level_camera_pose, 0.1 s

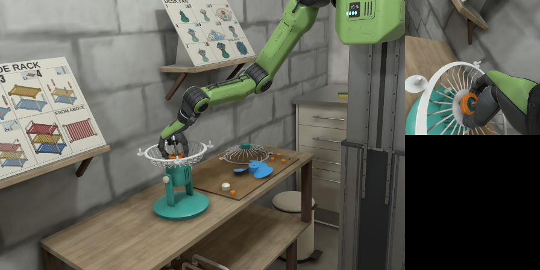R -123 410 1205, 9 98 19, -97 4 26, 51, tips 14 14 125, 24 79 126, 7 81 126, -10 40 66. Base. Camera 613, -2 27 96, 100 7 0
R469602551509598519403504526051t500500500i500500500m500500500r500500500 B500500500

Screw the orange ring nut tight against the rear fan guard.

R469603551508600502421505562035t502511499i499495499m500492499r500500497
